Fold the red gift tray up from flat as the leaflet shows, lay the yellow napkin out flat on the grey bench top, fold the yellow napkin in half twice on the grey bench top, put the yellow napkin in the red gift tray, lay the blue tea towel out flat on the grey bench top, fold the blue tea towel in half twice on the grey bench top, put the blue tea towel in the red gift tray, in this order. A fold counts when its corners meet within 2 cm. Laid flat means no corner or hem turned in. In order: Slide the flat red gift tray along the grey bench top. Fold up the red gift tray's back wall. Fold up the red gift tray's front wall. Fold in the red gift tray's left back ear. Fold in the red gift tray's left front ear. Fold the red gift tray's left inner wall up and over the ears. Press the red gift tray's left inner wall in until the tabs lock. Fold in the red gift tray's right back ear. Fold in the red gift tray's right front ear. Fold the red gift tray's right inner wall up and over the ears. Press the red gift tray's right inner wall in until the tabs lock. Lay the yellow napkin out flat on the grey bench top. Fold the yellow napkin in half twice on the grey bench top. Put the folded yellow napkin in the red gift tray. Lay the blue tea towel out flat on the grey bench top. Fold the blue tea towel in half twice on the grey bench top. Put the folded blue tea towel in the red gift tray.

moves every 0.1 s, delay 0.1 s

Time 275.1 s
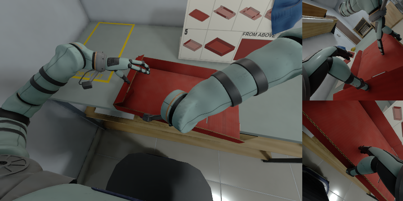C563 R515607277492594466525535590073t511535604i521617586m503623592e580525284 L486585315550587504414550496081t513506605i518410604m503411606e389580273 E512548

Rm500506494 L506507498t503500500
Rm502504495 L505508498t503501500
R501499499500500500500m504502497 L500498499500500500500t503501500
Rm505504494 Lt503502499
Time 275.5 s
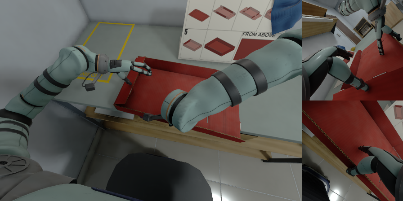C563 R515608277492593465525536590075t511535604i521617586m503629586e579525284 L487587315550587504414550495081t513506604i518410604m503411606e389581273 E512548

Rm505506492 Lt503503499
R500499499m503506492 Lt502503499
Rm499502498 Lt502503499
Rm497496505 Lt502503499
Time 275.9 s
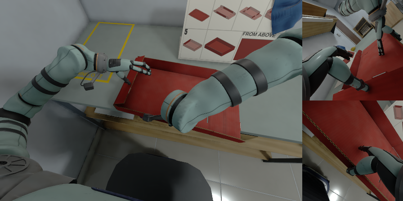C563 R515607277492593465525536590077t511536604i521617586m507633581e579525283 L487586315550587504413550495081t514508604i518410604m503411606e388580273 E512548

Rm497494508 Lt502503499
Rt503500500m498493507 L501502499t502503499
Rt506500500m499495505 L503510498500500499500
Rt508500501m499496504 L506517496t501502499
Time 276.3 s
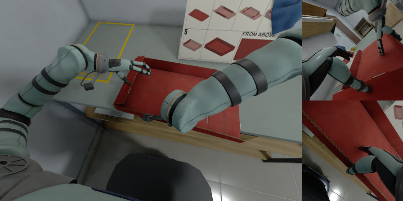C563 R515607277492593465525536590075t512535605i521617586m504627587e579525284 L487586315550587504414550495081t514510603i518410604m503411606e389581273 E512548

Rt508500500m498493505 L504516497500500499500t502502499
Rt508500500m498492507 L501511499
Rt508500499m498491507 L500508499t502501499
L500507499t501500499
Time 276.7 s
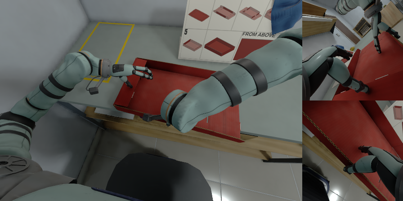C563 R515607277492594466525535590074t522534605i521617586m503623590e579525284 L488592314550586504414551495081t513509603i518410604m503411606e390584271 E512548

Rt503500500m499495505 L500507499t500499499
Rm500497504 L500507500t504499500
Rm502499503 Lt504498500
Rm503501500 Lt505499501
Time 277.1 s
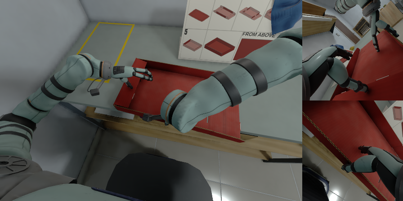C563 R515607278492594466525535590074t526534605i521617586m503623592e579525284 L488593315550586504414550495081t512507602i518410604m503411606e390585271 E512548

Rm503501499
Rm503506493 Lt502500500
Rt502500500 Lt499500499
R501499499t505500499 Lt503501499
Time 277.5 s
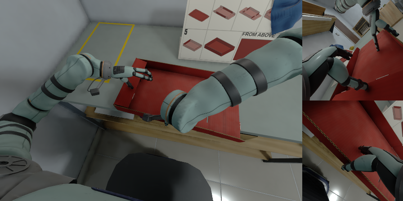C563 R515607278492594466525535590075t526534605i521617586m504625590e579525284 L488594315550587504413550495081t514505603i518410604m503411606e390585271 E512548

R500493499t507500498m500506492
R499486498t507501498m498506492
R500477496t506500499m498502498 Lt502502500
R501503499m498499501 L501498499500500500500t501502500
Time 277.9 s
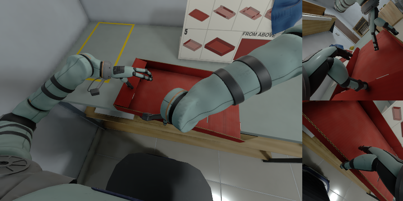C563 R515605277492593465525536590078t533534604i521617586m505630584e579523283 L488594315550587504414550495081t514505602i518410604m503411606e390585271 E512548

Rm499496505 Lt499501500
Rm500495505 Lt503502500
Rt502501499m500495504 L500501499t502502500
Rt504501498m500497503
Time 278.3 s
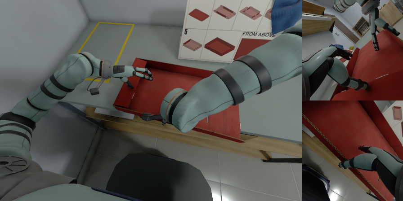C563 R515606277492593465525536590077t537533604i521617586m504628587e579523283 L488593314549587504413550495081t515505603i518410604m503411606e390584271 E512548

Rt507501497 Lt501502499
R501496500t508501498 Lt500502499
R502485501501498500500t509501497 Lt499502499
R503474502502496500500t509502496 Lt502502499
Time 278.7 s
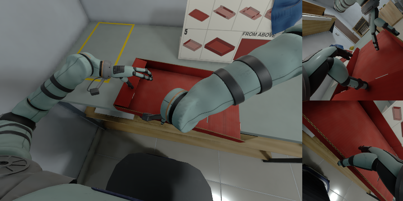C563 R515605277492593465525536590076t543533601i521617586m504625590e579523283 L488593314550587504413550495081t514504603i518410604m503411606e390584271 E512548

R504470503502495500500t508502496
R505474504503494500500t507502497 Lt501502500
R510485508504490501500e522502492 Lt501502500
R514494511504485501500 Lt499501500
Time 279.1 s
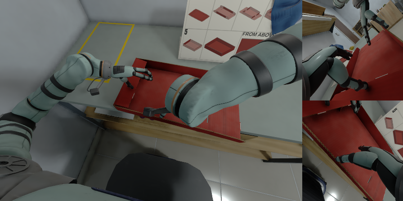C563 R517593279495595469516531594074t554535597i521617586m504625590e587515278 L488593315550587504413550495081t514504603i518410604m503411606e390585271 E512548

R516499513504484501500 Lt503502500
R516500513505484502500
R515499513505484502500 Lt502502500
R515499513505484501500 Lt501502499
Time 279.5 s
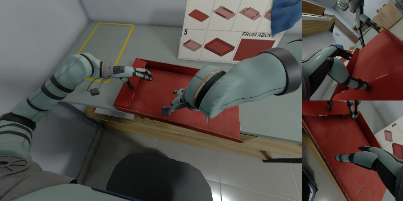C563 R523593285499597474495526596073t555536596i521617586m504625590e596521275 L488593315550587504413550495081t515504603i518410604m503411606e390585271 E512548

R516499512505483501500 Lt500502499
R516499512505483501500 Lt499502499
R515499513505484502500 Lt502502499
R515498513505484502500
